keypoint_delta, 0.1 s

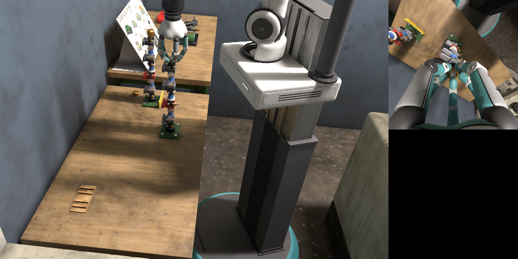R -50 591 1236, 0 100 0, -29 0 -96, 23, tips 0 -20 147, 18 -6 148, 11 15 148, -12 16 147, -19 -6 148. Base. Camera 937, 3 60 80, 100 -6 0

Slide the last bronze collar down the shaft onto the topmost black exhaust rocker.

R500500501502501503499501495t500500500i501500500m499500500r501500500l501500499 B500500500
